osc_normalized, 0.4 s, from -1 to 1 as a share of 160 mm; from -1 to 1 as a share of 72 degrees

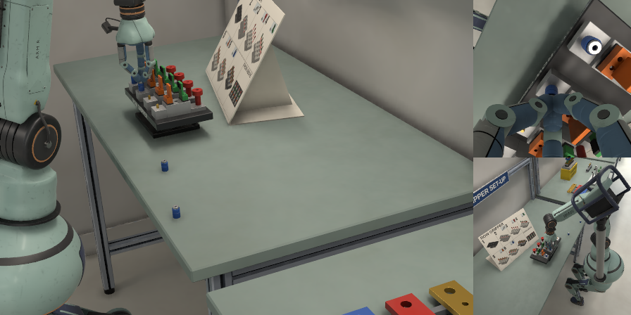R 282 224 123, 0 0 -100, 100 8 0, 0, tips 0 -5 147, 6 4 147, -5 4 147. Base. Camera -150 -1494 724, 33 84 -43, 92 -39 -6

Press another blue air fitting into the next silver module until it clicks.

[0.000, -0.001, -0.067, 0.000, 0.000, 0.000, 0.43, 0.000, 0.014, -0.013, -0.016, -0.009, -0.022, 0.013, -0.006, -0.025, 0.000, 0.000, 0.000]
